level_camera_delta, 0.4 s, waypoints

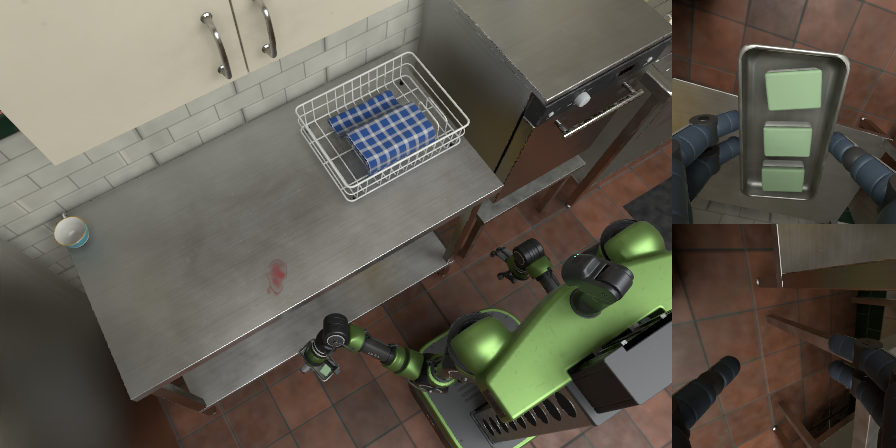R 550 1889 676, -26 87 43, -44 -50 74, 70, tips 0 -44 145, 12 43 147, -12 43 147. L -99 1765 317, -3 100 4, -74 0 -67, 65, tips 0 42 145, 12 -40 146, -12 -40 146. Camera 2360, -2 91 41, 100 3 0

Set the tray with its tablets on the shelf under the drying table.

R500589500500500500501t500500500i500500500m500500500 L500588499500500500485t500483498i500514498m500514498
